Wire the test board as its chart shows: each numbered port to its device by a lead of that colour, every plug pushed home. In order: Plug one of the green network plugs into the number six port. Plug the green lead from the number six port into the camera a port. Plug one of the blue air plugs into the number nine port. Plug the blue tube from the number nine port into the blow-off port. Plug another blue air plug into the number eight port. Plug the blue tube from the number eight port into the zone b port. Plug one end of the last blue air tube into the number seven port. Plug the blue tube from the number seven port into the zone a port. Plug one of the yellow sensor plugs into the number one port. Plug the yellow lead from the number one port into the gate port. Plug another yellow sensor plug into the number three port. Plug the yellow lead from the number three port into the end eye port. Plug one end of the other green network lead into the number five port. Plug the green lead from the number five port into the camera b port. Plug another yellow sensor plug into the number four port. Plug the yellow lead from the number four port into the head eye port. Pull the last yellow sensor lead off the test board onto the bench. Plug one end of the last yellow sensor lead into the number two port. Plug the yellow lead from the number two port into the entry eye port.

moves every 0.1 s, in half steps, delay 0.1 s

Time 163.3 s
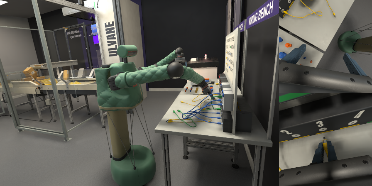C514 R665621612552583478460500408012e558533534 L613554710496591458400500509110e549553828

hold
hold
hold
R508496493500502496500
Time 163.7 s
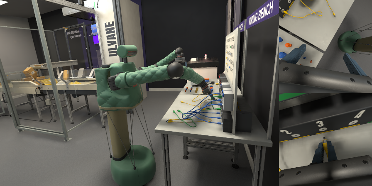C514 R665621612552583478461500408012e558533534 L613554710496591458400500509110e549553828

R516496488499502494500e509506516
R518496487497500495500
R516496491
R513496495
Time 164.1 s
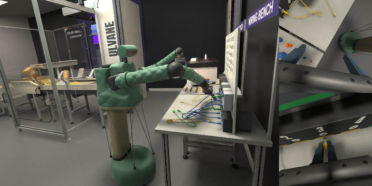C514 R669621610554581476460500408012e558533534 L613554710496591458400500509110e549553828

R510496494
R508496493
R508496493
R510496494
